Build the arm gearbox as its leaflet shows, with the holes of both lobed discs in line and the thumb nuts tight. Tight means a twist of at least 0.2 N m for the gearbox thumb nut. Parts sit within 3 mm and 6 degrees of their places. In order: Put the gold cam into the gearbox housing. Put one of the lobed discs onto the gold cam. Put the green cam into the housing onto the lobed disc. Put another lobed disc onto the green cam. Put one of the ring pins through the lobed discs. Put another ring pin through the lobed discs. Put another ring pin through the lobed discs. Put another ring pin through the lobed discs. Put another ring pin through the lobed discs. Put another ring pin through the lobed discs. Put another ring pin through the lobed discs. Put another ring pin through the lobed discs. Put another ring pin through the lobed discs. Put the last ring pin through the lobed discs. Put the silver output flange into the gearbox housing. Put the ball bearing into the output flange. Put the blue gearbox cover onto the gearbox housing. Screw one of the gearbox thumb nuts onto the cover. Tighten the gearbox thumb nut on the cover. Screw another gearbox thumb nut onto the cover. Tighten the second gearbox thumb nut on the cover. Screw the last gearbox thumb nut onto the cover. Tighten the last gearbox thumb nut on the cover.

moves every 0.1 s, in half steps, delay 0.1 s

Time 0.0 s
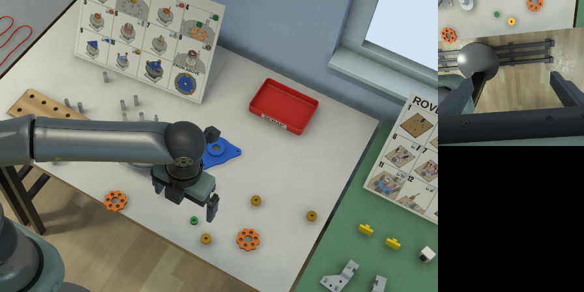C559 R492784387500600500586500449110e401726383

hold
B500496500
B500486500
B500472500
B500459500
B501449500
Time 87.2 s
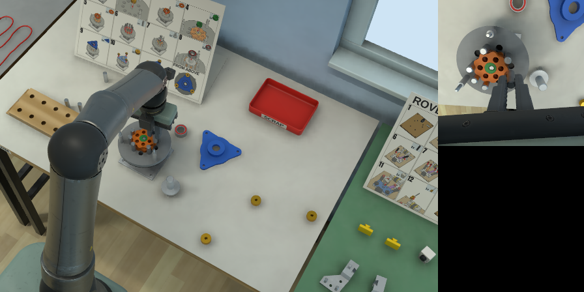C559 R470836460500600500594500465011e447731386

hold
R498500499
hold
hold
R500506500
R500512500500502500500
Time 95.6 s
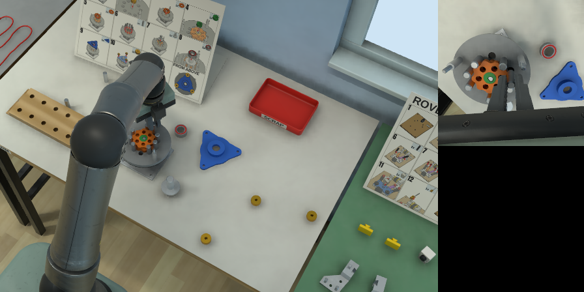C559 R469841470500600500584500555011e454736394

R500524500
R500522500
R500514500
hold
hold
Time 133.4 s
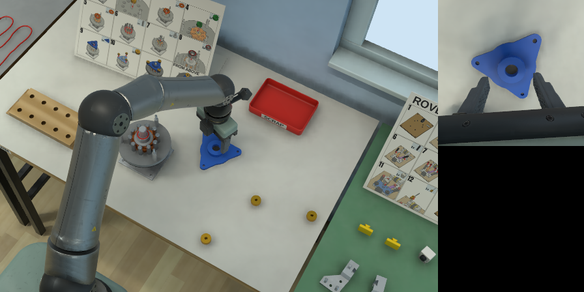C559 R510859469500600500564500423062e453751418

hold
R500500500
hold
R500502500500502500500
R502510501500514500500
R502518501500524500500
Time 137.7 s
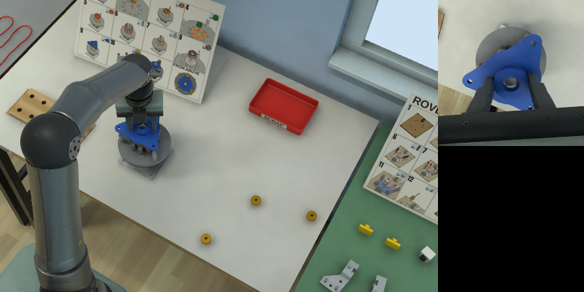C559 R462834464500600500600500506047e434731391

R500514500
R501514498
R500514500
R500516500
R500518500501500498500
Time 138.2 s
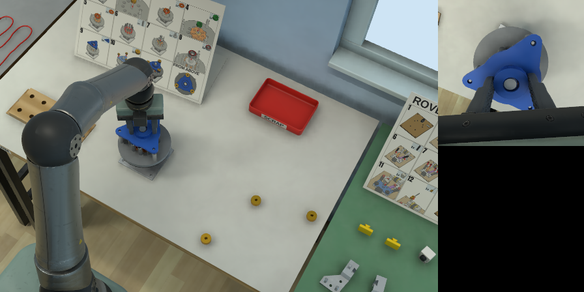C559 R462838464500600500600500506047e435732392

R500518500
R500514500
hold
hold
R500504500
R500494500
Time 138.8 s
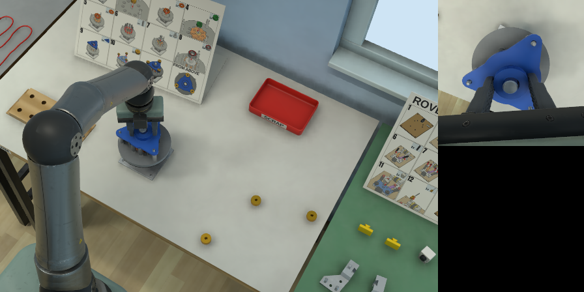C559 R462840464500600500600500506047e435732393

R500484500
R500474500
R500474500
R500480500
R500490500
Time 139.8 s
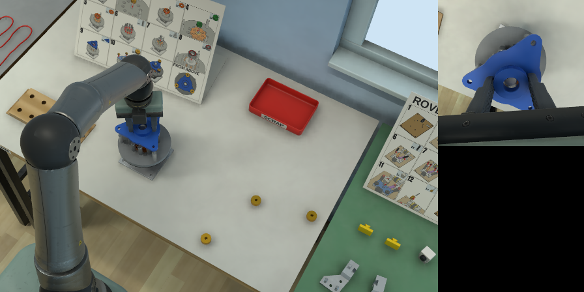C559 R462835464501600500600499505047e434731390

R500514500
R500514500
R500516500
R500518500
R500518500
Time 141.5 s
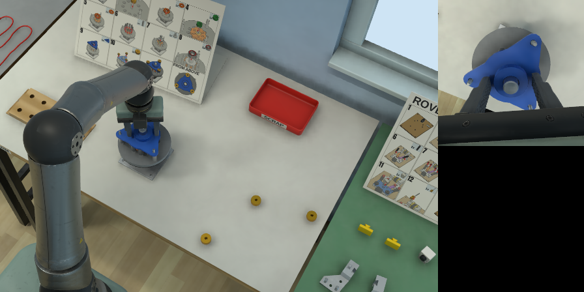C559 R462839464500600500600500505058e435732393

R518452474
R534466448
R547488428500502500500
R554506418
R554518418500502500500
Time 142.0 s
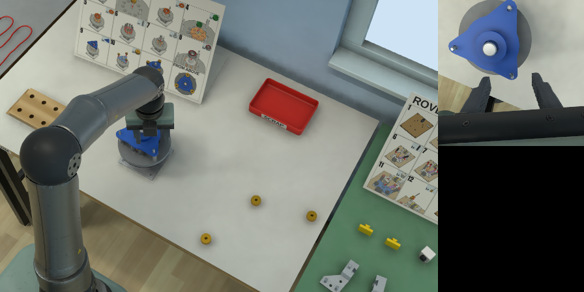C559 R471831451500600500600500505058e436728382

R553526420500504500500
R553530420
R553532421500502500500
R553534421500502500500
R552536423498504499500
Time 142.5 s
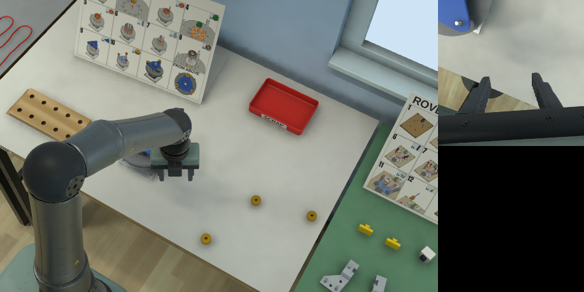C559 R486839429500600501600500502058e439726373

R551540425
R548544426
R546548429500502500500
R541554438e530512534
R532556451500502500500
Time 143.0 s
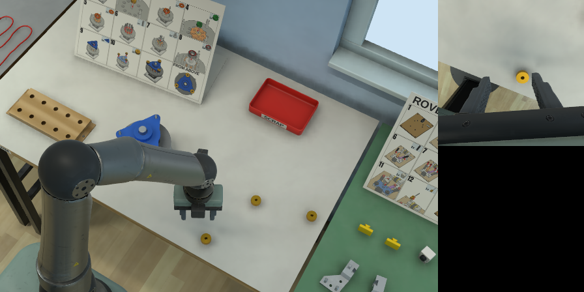C559 R500851409499600500600501500058e445727375

R520548470
R510536485
R502518496
R500506500
hold
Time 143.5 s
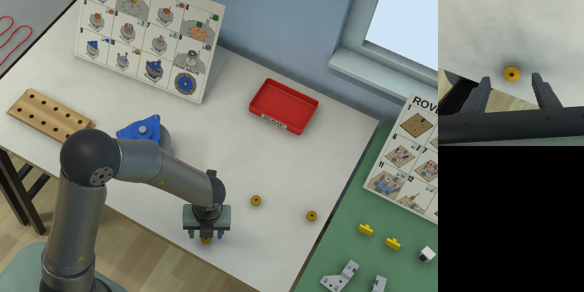C559 R503861403500600500600500499058e452731383

hold
R500508500500514500482
R500518500500526500500
R501524503500524500500
R502526501500516500500
R500526500500508500500
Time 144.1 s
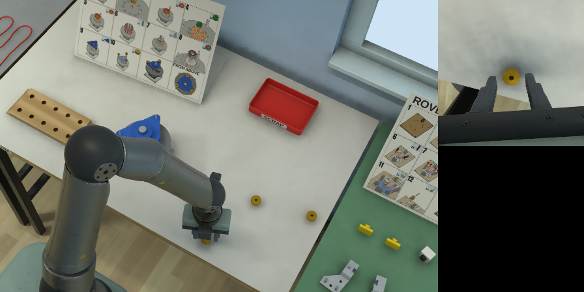C559 R504865403500600500599500485040e454732386

R500522500
R498512499
R500504500
hold
hold
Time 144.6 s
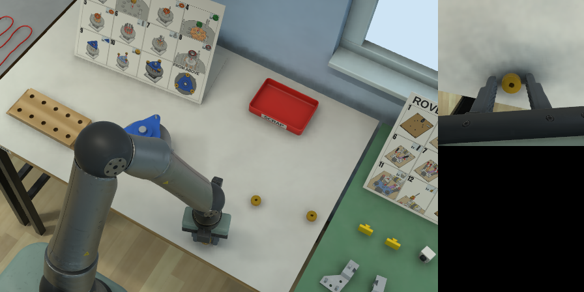C559 R504869403500600500598500482040e457734389

R500500500500500500460
hold
hold
hold
R500496500
R500482500
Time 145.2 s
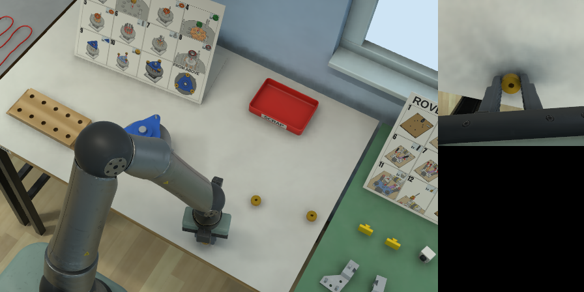C559 R504869403500600500598500482026e457734389

R498462504500496500500
R491444518500476500500
R484430535500454500500
R476430555498434499500
R469438572498422499500
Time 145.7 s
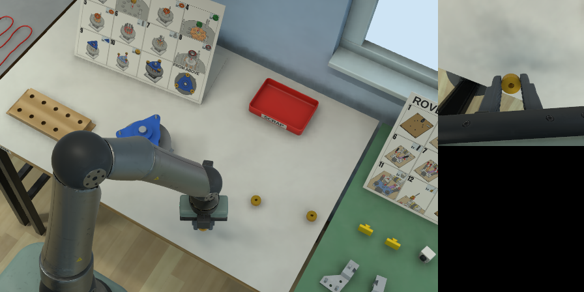C559 R501855409500600500600500507026e449730381

R465448583500414500500
R462456586502408501500
R461464588500406500500
R460470590500406500500
R460474590500406500500
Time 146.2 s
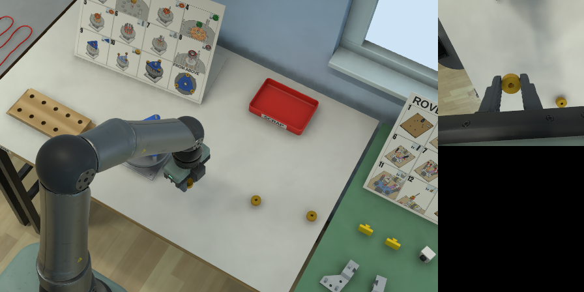C559 R491842432500600500560500580026e443728378

R460474590502406501500
R459476591502404501500e497510537
R461476592500406500500
R458478593500412500500
R458482593500418500500
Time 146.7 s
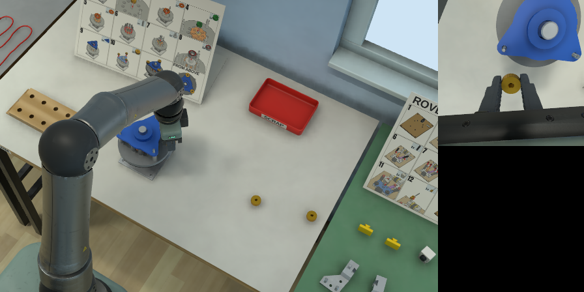C559 R479835457500600500474500596026e443730387

R461488588502430501500
R467496575502444501500
R478510551500466500500
R487520529500488500500
R495514513
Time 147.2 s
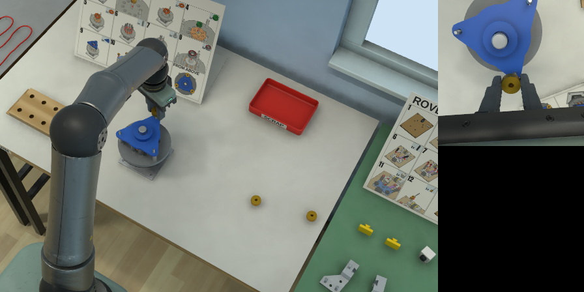C559 R470835476500600499430501571026e445736399

hold
hold
R500502500500484500500
R500504500500468500500
R501504498500464500500
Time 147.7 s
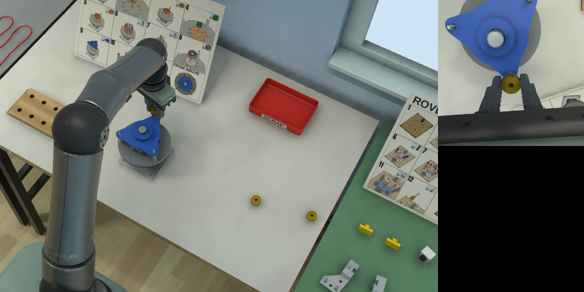C559 R470836478500600500424500565026e445737400

R499504497500468500500
R500506500500480500500
R500510500
R500512500
R500514500500508500500
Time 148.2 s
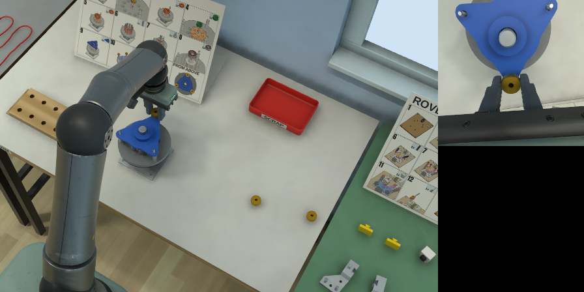C559 R470838477500600500413500549026e447737400

R500508500500550500500
R501502503503592499500e477500506
R501502503501610498500
R500502500500614500500
R500502500500616500500
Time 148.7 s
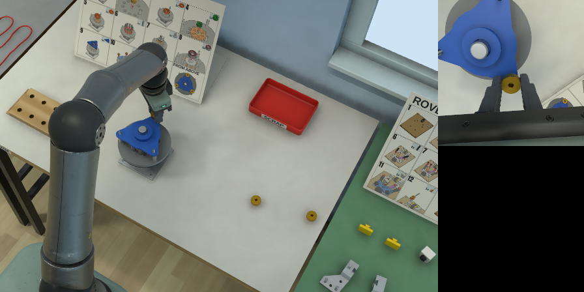C559 R470840477500600500463500593026e443738402

R500502500500616500500
R500502500500614500500e472504510
R500502500500614500500
R500502500500614500500
R500502500500614500500
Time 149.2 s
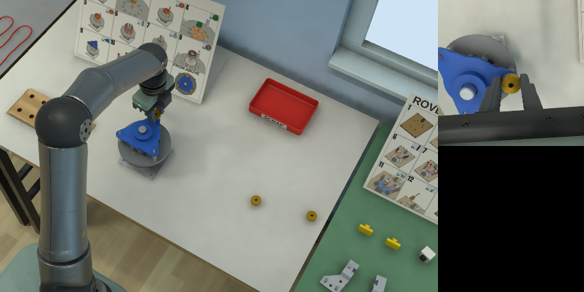C559 R470840477500600500566500575026e437738404

R500502500500614500500
R500502500500614500500e470506514
R498502499500614500500
R498502499500614500500
R498502499500614500500
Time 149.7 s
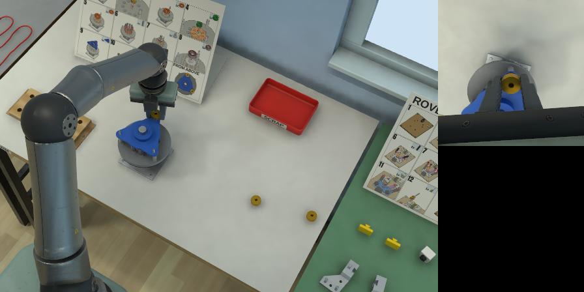C559 R470840477500600500597500476026e430739407

R497502501500614500500
R497502501499614502500e467514516
R497502501502614501500
R497502501500614500500
R497502501500614500500e466520518
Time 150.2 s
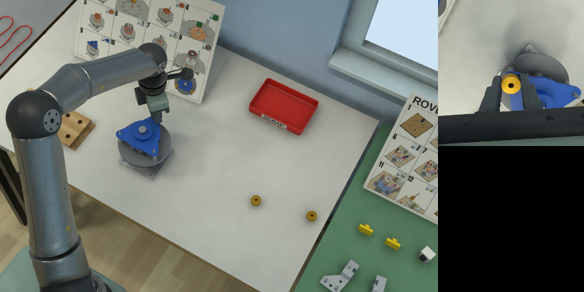C559 R470840477500600500523500403026e422742410

R499502502502612501500
R499502502502614501500
R499500502500614500500e461526523
R499500502500614500500
R499500502500614500500
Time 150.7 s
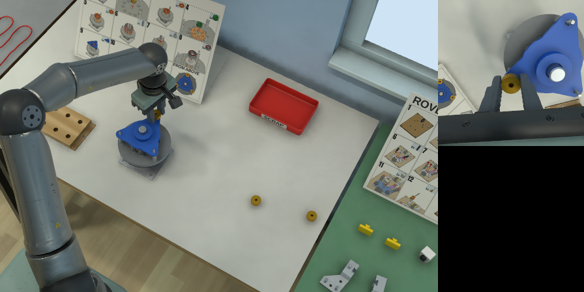C559 R470840477500600500424500435026e412748415

R499500502500614500500e463534523
R499500502500614500500
R499500502500614500500
R499500502500614500500
R499500502500606500500e471538521
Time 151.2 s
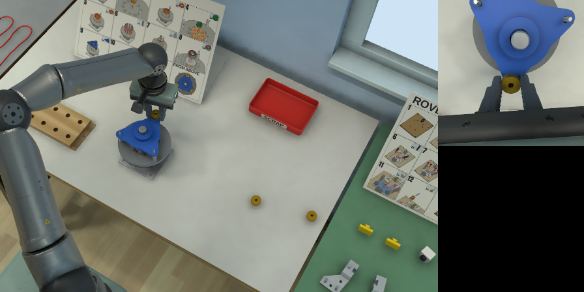C559 R470840477500600500407500538026e403757421

R501500503500564500500
R501500503500522500500
hold
hold
R501500503501498498510
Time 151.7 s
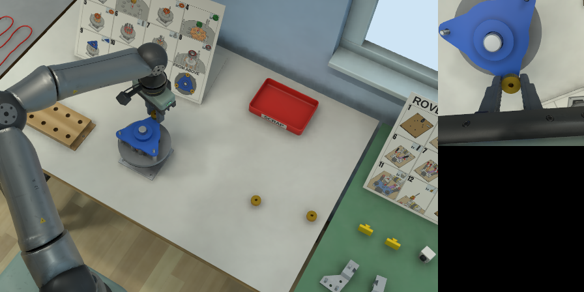C559 R470840477500600500430500571026e399762424

R501500503501498498509
hold
R501502498
R501500498500492500500
R498500499500452500500
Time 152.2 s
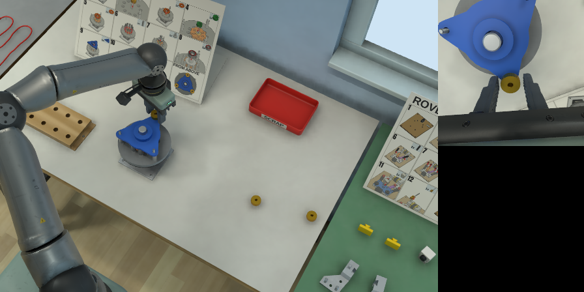C559 R470840477500600500429500570035e399762424

R498498499500408500500
R500498500500388500500
R502500501500386500500e531468480
R500500500500386500500
R500500500500386500500
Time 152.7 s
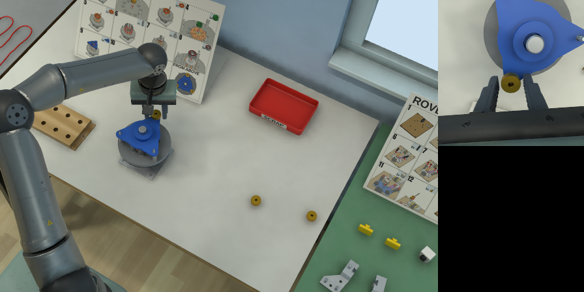C559 R470840477500600500401500488035e405754419

R500498500500386500500
R500498500500386500500
R500500500500386500500e532478483
R500500500500388500500
R498500499498386499500
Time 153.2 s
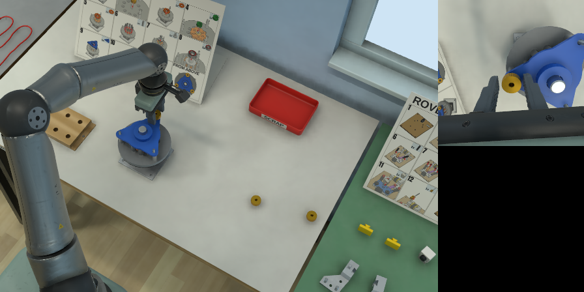C559 R470840477500600500466500406035e415746414

R501498498500386500500
R500500500500386500500
R500500500500386500500e529488488
R500500500500386500500
R499500502500386500500
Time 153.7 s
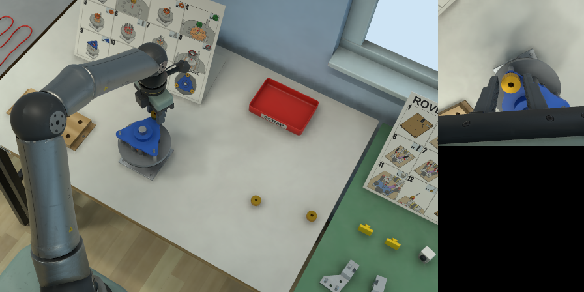C559 R470840477500600500568500426035e424742409

R500500500500386500500
R500500500500386500500
R500500500500386500500e523494491
R500500500500386500500
R500500500500388500500
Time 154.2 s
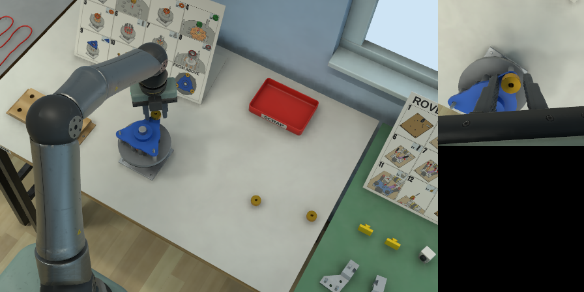C559 R470840477500600500596500527035e432739406

R501500498500388500500
R500500500500386500500
R500500500500386500500e517498493
R500500500500386500500
R500500500501386498500
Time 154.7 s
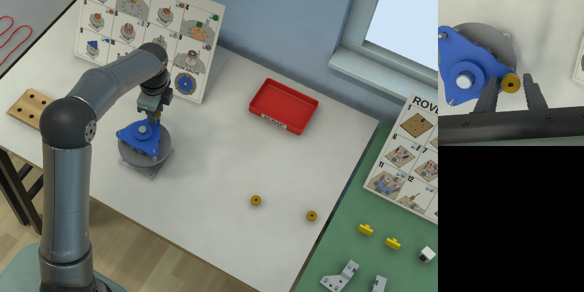C559 R470840477500600500521500598035e439738404

R500500500500386500500
R500500500500386500500
R500500500500386500500
R500500500500394500500
R500500500500434500500
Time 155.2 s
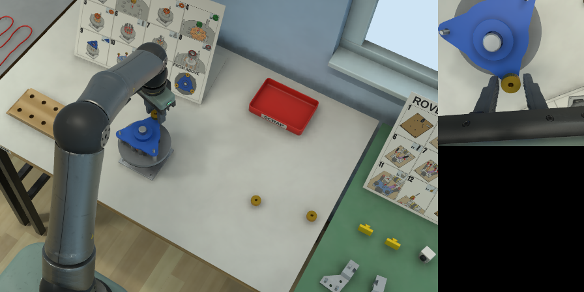C559 R470840477500600500423500564035e446738401

R500500500
hold
hold
R500500500500500500466
hold
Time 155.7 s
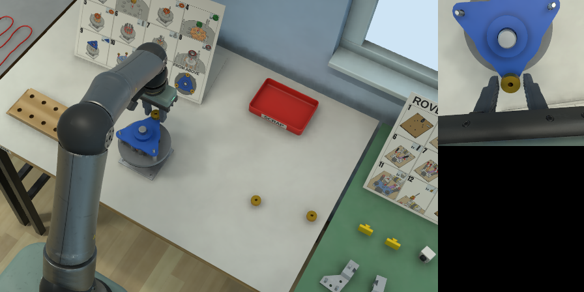C559 R470840477500600500412500548034e447738401

hold
hold
R500500500500508500500
R500500500500550500500e484500505
R500500500500592500500
R499500502500610500500
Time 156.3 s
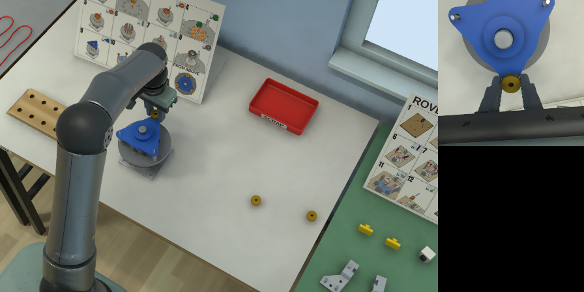C559 R470840477500600500421500562026e446738401

R499500502500614500500
R499500502500614500500
R499500502502614501500e473500508
R499500502502614501500
R499500502500614500500
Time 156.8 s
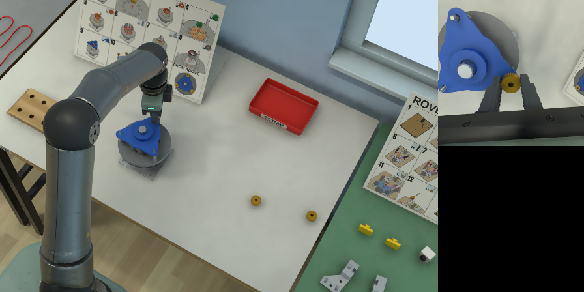C559 R470840477500600500517500598026e440738403

R499500502500614500500
R499500502500614500500
R499500502500614500500
R499500502500614500500e469506511
R499500502500614500500
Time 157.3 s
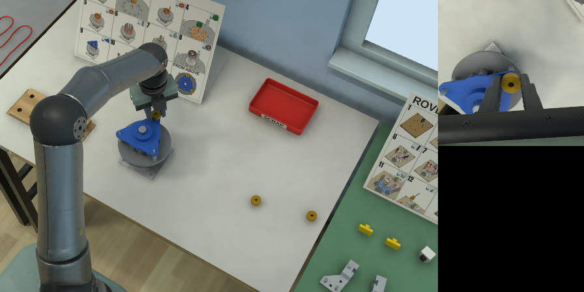C559 R470840477500600500595500530026e434739406

R499500502500614500500
R499500502500614500500
R499500502500614500500e468512515
R499500502500614500500
R499500502500614500500
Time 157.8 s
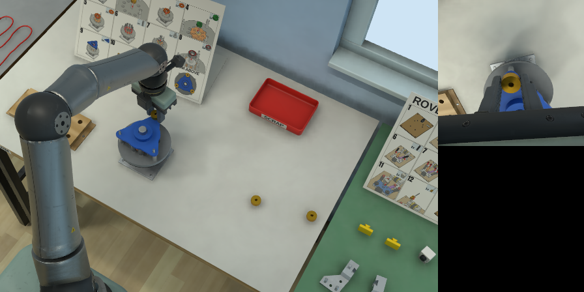C559 R470840477500600500570500429026e425741409

R499500502500614500500
R500500500500614500500e464518517
R500500500500614500500
R500500500500614500500
R500500500500614500500
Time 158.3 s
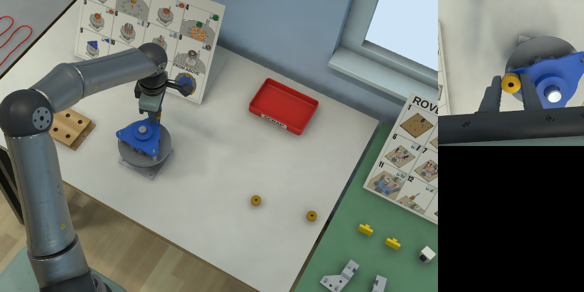C559 R470840477500600500469500405026e416746413

R500500500500614500500e461530523
R500500500500614500500
R500500500500614500500
R500500500500614500500
R500500500500614500500
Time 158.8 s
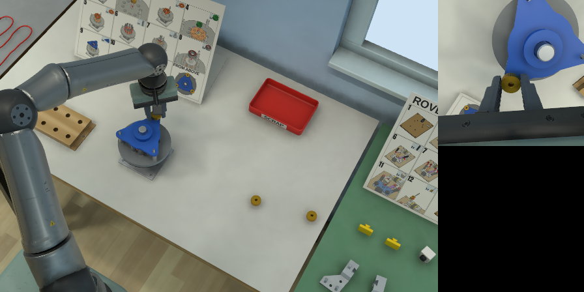C559 R470840477500600500401500484026e406753419

R500500500500614500500e466542525
R500500500500606500500
R500500500500564500500
R500500500500522500500
hold
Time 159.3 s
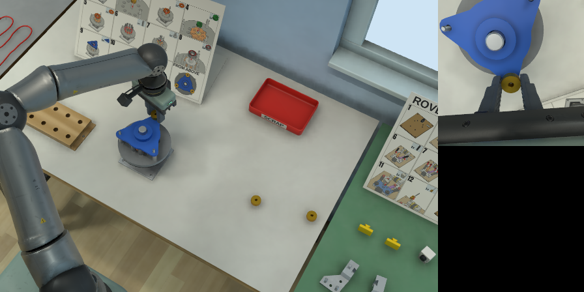C559 R470840477500600500428500569026e399762424

hold
R499500502500500500510
R499500502500500500508
R500500500500492500500
R501500498500450500500
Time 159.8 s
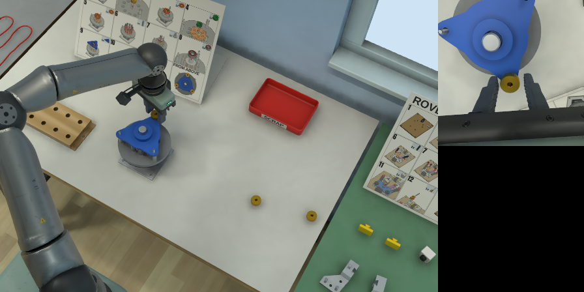C559 R470840477500600501429500571036e399762424

R501500498498408499500
R501500498500390500500e526466480
R500500500500386500500
R500500500500386500500
R500498500500386500500
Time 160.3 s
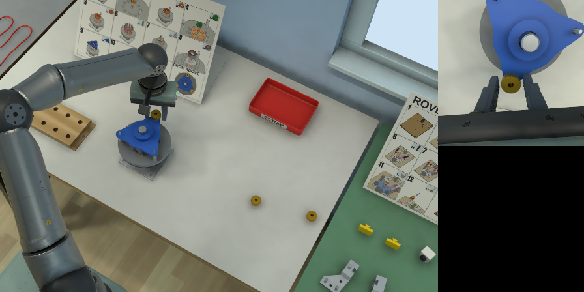C559 R470840477500600500400500498034e405755420

R500498500500386500500
R500500500500386500500e533474481
R500500500500386500500
R500500500500386500500
R500500500500386500500
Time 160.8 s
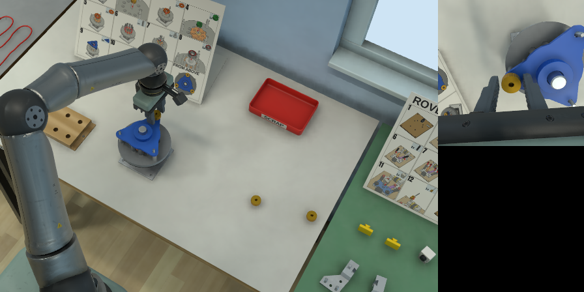C559 R470840477500600500456500410034e415746414

R500500500500386500500e531484484
R500500500500388500500
R500500500500386500500
R500498500500386500500
R500500500500386500500
